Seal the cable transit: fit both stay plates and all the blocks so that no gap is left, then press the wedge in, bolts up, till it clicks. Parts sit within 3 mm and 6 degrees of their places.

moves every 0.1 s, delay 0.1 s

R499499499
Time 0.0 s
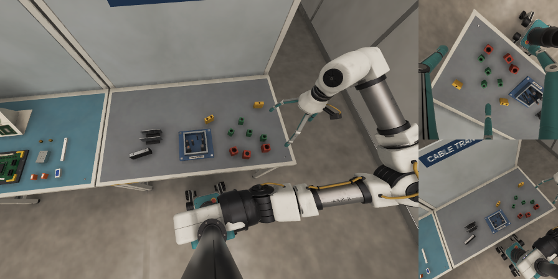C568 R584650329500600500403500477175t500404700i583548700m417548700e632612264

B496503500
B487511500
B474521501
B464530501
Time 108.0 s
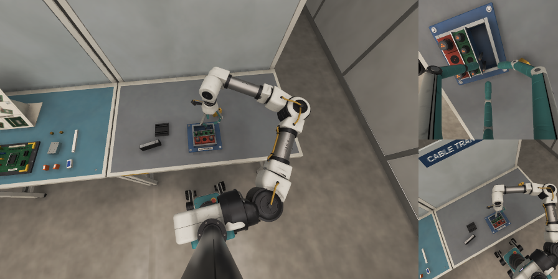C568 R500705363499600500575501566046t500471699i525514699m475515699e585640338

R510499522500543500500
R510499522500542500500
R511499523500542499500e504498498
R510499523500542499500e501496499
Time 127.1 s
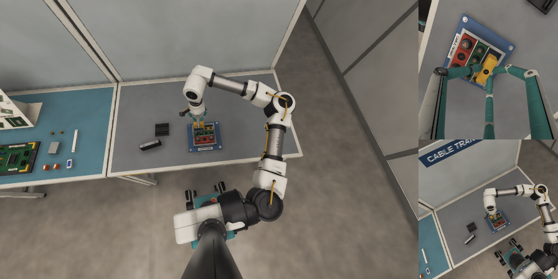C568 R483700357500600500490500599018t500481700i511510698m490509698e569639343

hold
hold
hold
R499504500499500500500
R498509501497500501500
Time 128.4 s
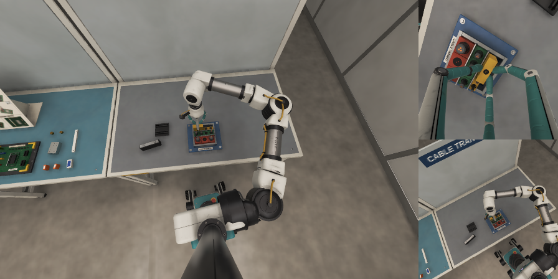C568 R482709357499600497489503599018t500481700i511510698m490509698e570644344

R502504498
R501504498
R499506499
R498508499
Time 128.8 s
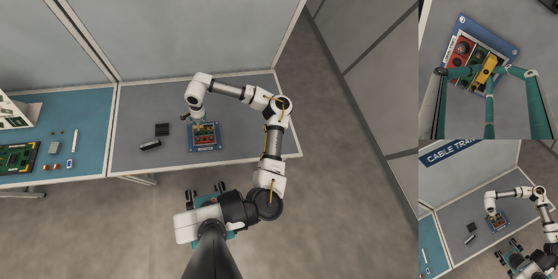C568 R483711357499600497489503599018t500481700i511509698m491509698e571645344

R498510499
R499510498
R499509498
R500507498
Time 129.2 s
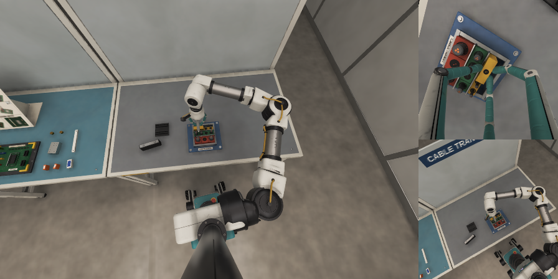C568 R482714357499600497489503599018t500481700i510510698m490509698e570646344

hold
R499501499
hold
hold
hold
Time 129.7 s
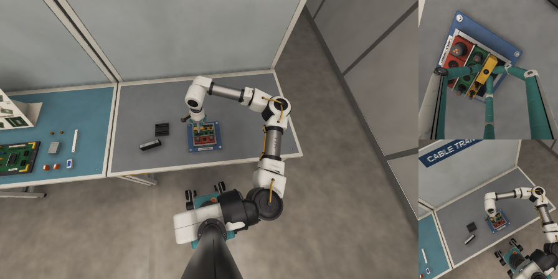C568 R482716357499600497489503599018t500481700i510510698m491509698e571647344

R499498498t500506498i499497499m501496499
R500497497t500502500i500499500m501499500
R500496497t500499500i501500500m499500500
R500495498t500499500i501500500m499500500
R499488499t500498500i502501500m498501500
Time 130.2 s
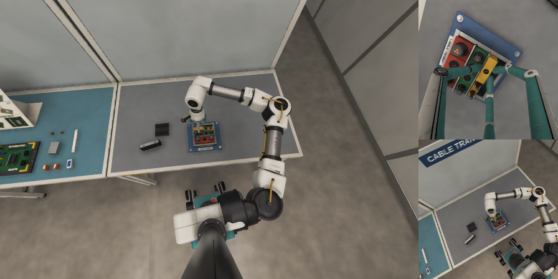C568 R483715357499600497489503599021t500479700i511510698m490510698e571647344

R496481499500499500500t500498500i503501500m497501500
R484473496500498500500t500495500i507503500m493503500
R469472490500497500500t500490500i512505501m487505501
R451478485501495499500t500491500i513505501m486505501
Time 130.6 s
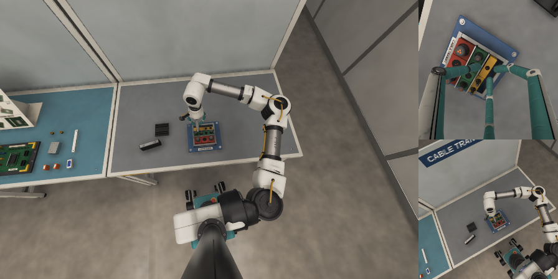C568 R478708356499600497488503599035t500473700i518513699m482513698e566643345

R440488481501495499500
R434496479501494499500e438493505
R432499479501494500500i502500500m498500500
R432499478501494500500
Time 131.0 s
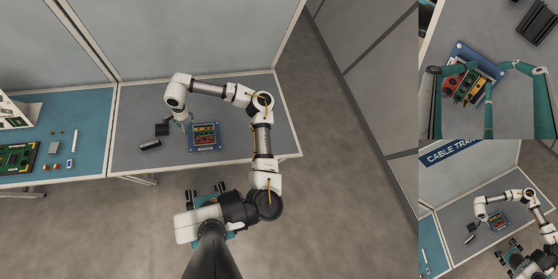C568 R458705350500600498481502598051t500468700i527516699m473516699e546640346

R432499478501495501500
R433499478501495501500
R433499478502495501500
R433501478502494500500
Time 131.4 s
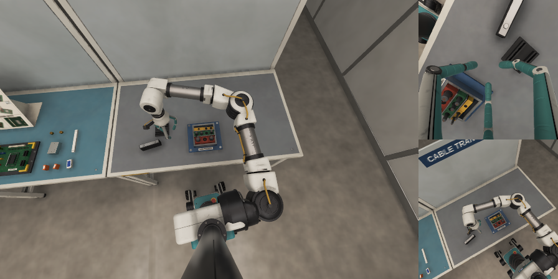C568 R436705343500600498475502597051t500468700i528516699m472516699e524639343

R434503479502494500500
R439511481501495500500
R447518483501495501500
R461522487
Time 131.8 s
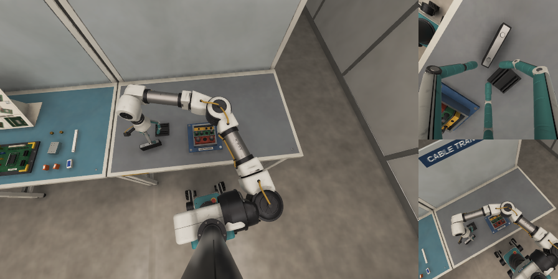C568 R416708337501600499469501595051t500468700i528516699m472516699e504641336

R474521491
R486514495501499501500
hold
hold
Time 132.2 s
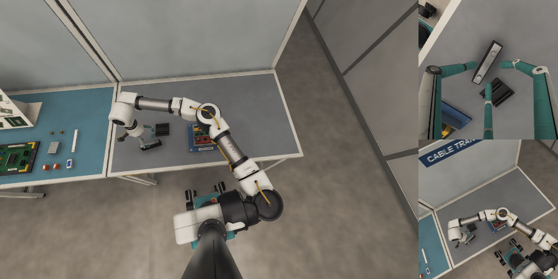C568 R409714335500600500467500595051t500468700i528516699m472516699e498644333

hold
R501499499
hold
hold
hold
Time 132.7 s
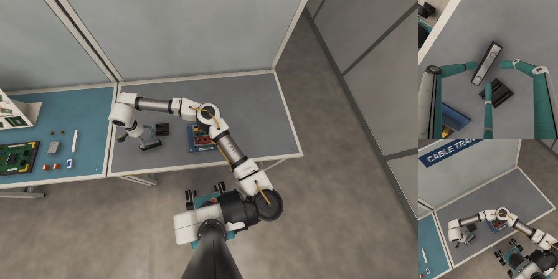C568 R409714335500600500467500594051t500468700i528516699m472516699e498644333

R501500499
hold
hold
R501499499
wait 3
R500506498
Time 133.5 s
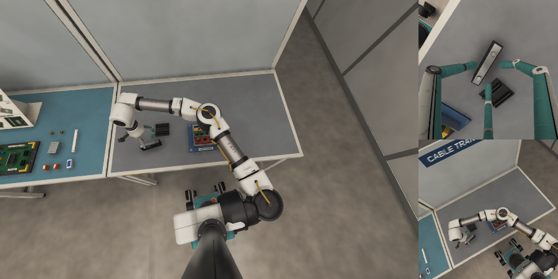C568 R409714335500600500467500594051t500468700i528516699m472516699e499644333

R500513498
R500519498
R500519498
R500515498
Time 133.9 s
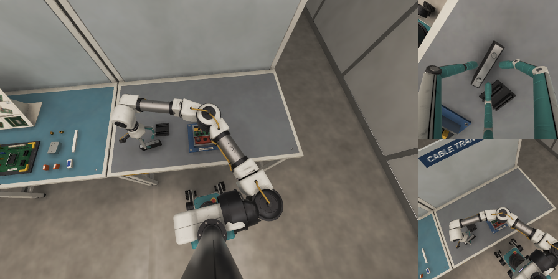C568 R409718335500600500467500594051t500468700i528516699m472516699e499646334

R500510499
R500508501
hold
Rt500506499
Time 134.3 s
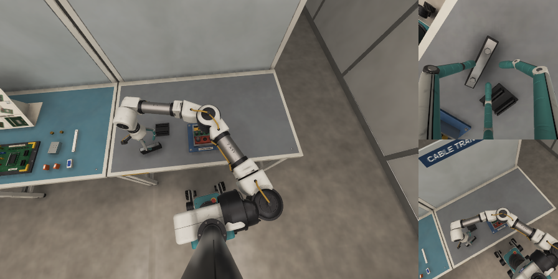C568 R409721334500600499467501594055t500462700i528516699m472516699e498648334

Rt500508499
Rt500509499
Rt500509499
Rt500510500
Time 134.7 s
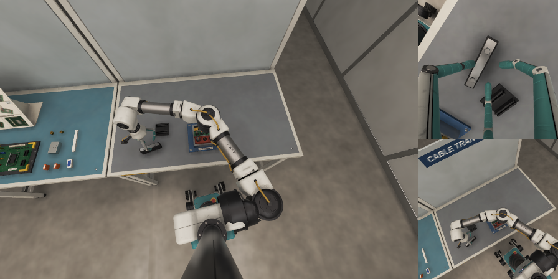C568 R409721335500600499467501594054t500464699i528516699m472516699e498648334

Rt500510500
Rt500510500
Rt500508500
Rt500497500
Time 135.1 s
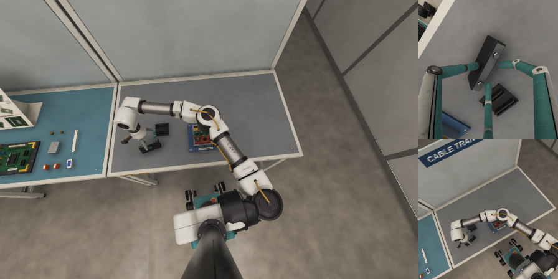C568 R409722335500600499467501594048t500474699i528516699m472517699e498648333

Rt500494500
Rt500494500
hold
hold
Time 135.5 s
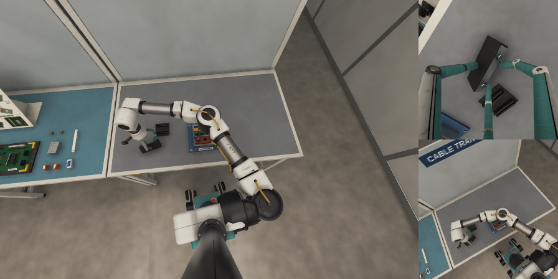C568 R409722335500600500467500594051t500468699i528516699m472517699e499648334

R500495499
R500491499m499499500
R500484499m500499500
R500478499
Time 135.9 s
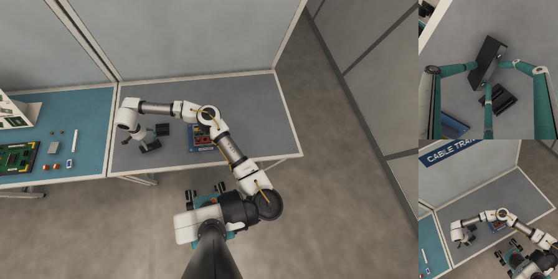C568 R409721335500600500467500594052t500468699i528516699m472516699e499647334

R500477499
R500481498
R500488498
hold
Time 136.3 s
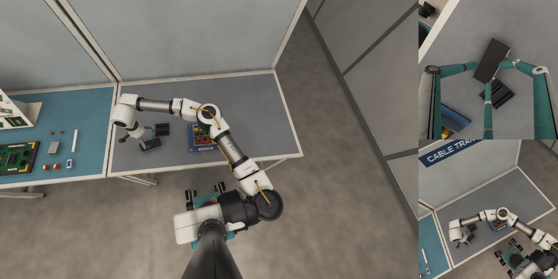C568 R409714335500600500467500594051t500468699i528516699m472516699e499644333

R500497499
hold
hold
R500494499500503500500t500495500i504503500m496503500
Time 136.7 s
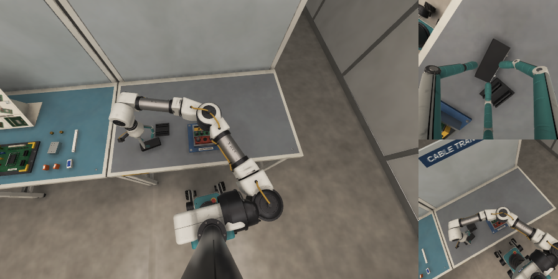C568 R409713335500600500467500594051t500468699i528516699m472516699e499643333

R500489498500507500500t500489500i509505500m491506500
R500486498500517500500t500484500i513508500m487508500
R500487498500526500500t500483500i515509500m485509500
R500488497500534500500t500483500i516509500m485509500
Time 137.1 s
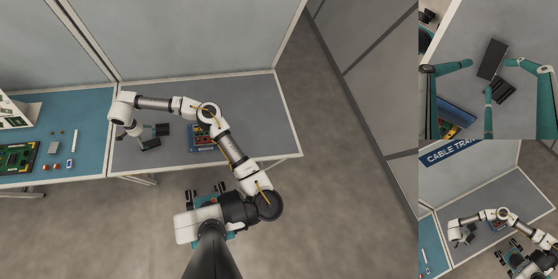C568 R409709335500600500483500598083t500451699i541524699m459524699e499641333

R500489496500540500500t500483500i516509500m484509500
R500491494500542500500t500483500i515509500m485508500
R500494492500543500500t500483500i515509500m485508500
R500499492500544500500t500483500i515508500m485509500
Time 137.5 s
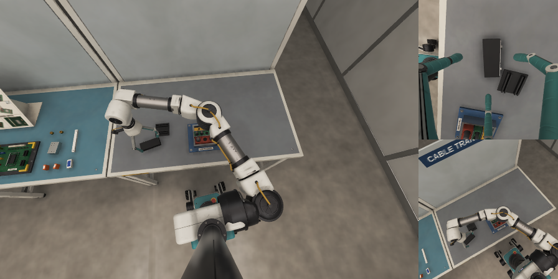C568 R409706333500600500529500596128t500429699i561536700m439535700e499639333

R500504493500544500500t500485500i514508500m486508500
R500508494500544500500i509505500
R500510495500544500500
R500510497500544500500
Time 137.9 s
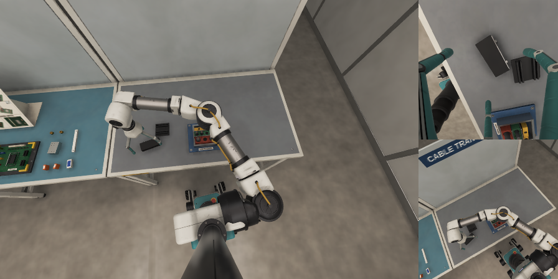C568 R409709331500600500573500569159t500414699i575543700m426543700e499640333

R500510498500544500500
R500510498500544499500
R500510498500543499500
R500510498500541500500
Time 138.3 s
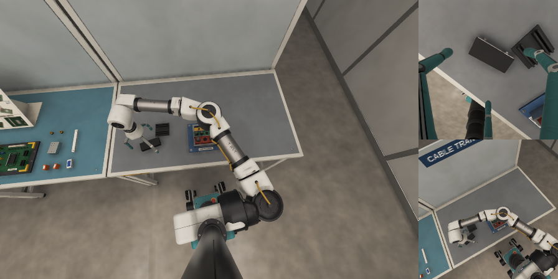C568 R410712331501600500597500524160t500414699i575543700m425543700e498641333

R500509499500536500500
R500511499500527500500
R500512499500518500500
R500510499
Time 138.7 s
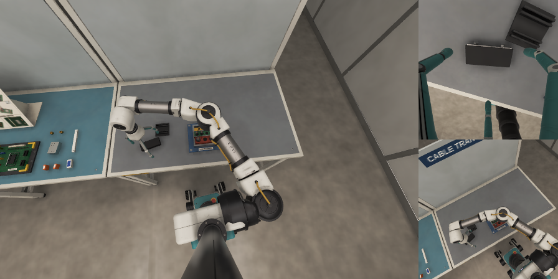C568 R410716331500600499599500489160t500414699i575543700m425543700e499643333

hold
hold
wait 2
R500503498
R500508498
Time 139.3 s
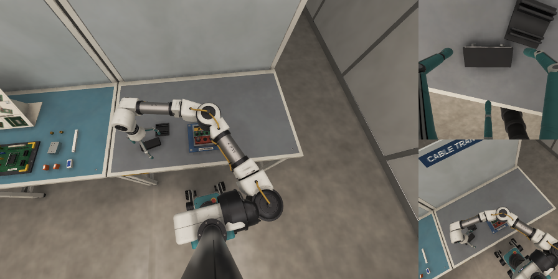C568 R410718331500600499599500486160t500414699i575543700m425543700e499644333

R500515498
R500519498501501500500
R501521497
R501519497
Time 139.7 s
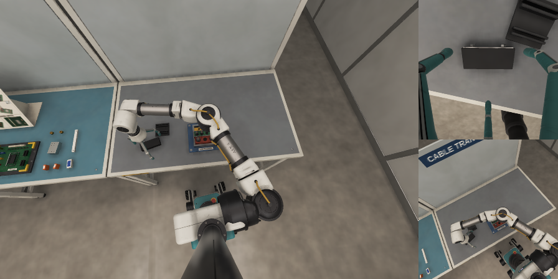C568 R410723331500600500599500486160t500414699i575543700m425543700e499647334

R500517498
R500513499
R500510499
R500507499
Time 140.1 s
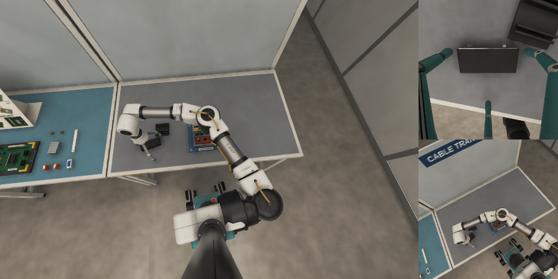C568 R410729330500600500599500485160t500414699i575543700m425543700e499649334

R500504499
hold
hold
hold
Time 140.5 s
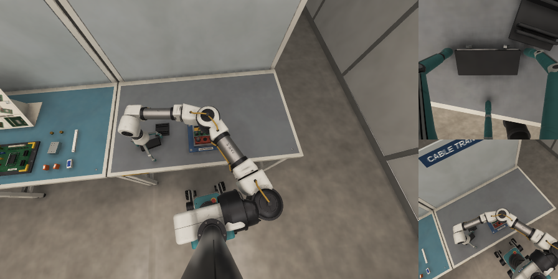C568 R410730331500600500599500485160t500414699i575543700m425543700e499650334

Rt500505501i497498500
Rt500509502i492495502
Rt500509502
Rt500506501i493496502
Rt500504500
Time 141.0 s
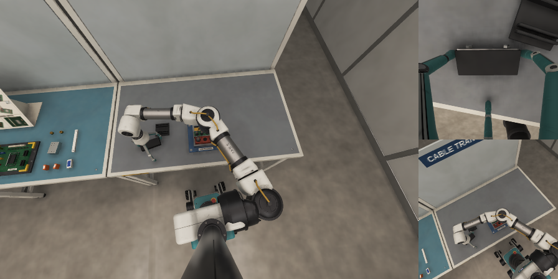C568 R410730330500600500599500485147t500423701i567539702m425543700e499650334

Rt500503500i497498500
Rt500504500i498499500
hold
Ri497498500
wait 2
R501497498i498498500
R501494497
R501491496
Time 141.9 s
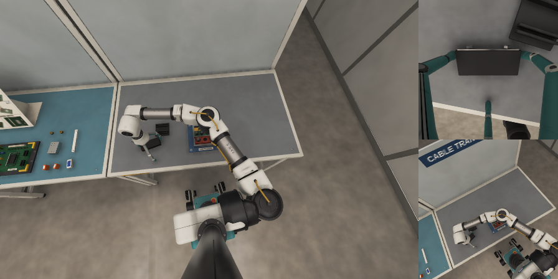C568 R410730330500600500599500485144t500425701i565538701m425543700e499650334

R501489495
R502488493
R503487492
R504486490
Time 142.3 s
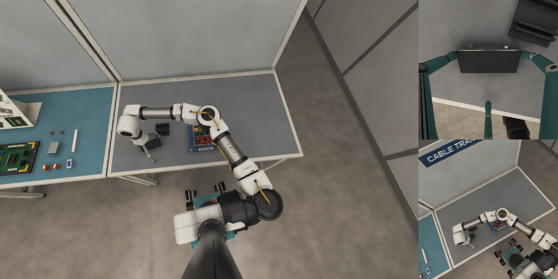C568 R411727328500600500599500485145t500425701i565538701m425543700e499648334

R504486489
R505488488
R505490487
R506492486
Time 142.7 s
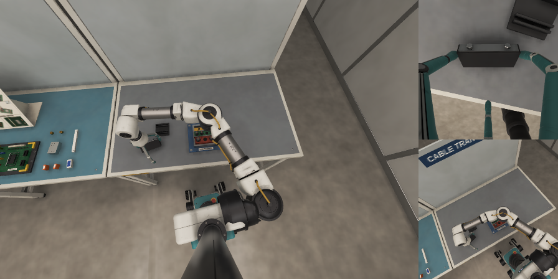C568 R412723325500600500599500485144t500425701i565538701m425543700e501646335

R506493485
R506495485
R505497485
R504498487
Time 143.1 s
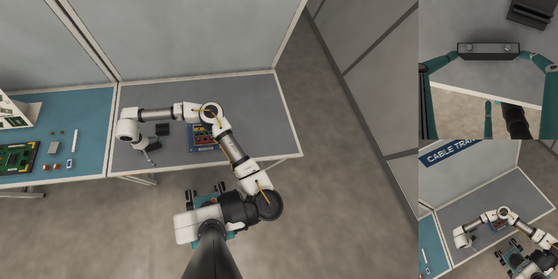C568 R414721320500600500599500485144t500425701i565538701m425543700e502645335

R503499489
R502499493
hold
hold
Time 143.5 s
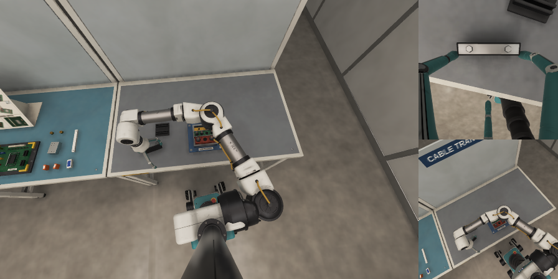C568 R415721318500600500599500485144t500426701i565538701m425543700e502644335

hold
R500499498
R501500497
R501501496
R501501496
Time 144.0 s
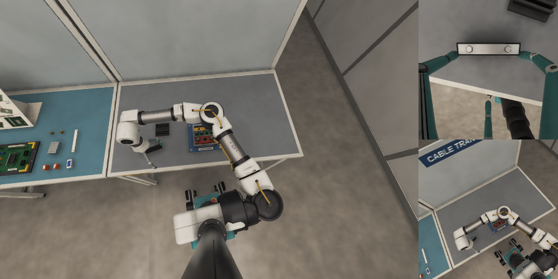C568 R415722317500600500599500485144t500426701i565538701m425543700e502645335

R501501497
R501501497
hold
hold
